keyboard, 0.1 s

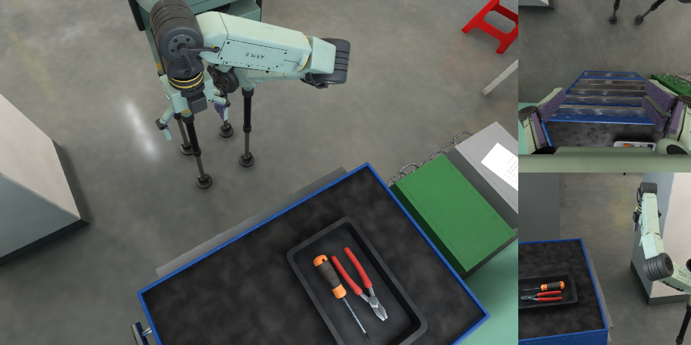R -109 578 378, -1 100 -2, 85 3 53, 117. Camera 1710, 5 91 41, 100 -6 0

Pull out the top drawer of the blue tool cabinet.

> a3 f7 s7 k3 q2 j1 x8
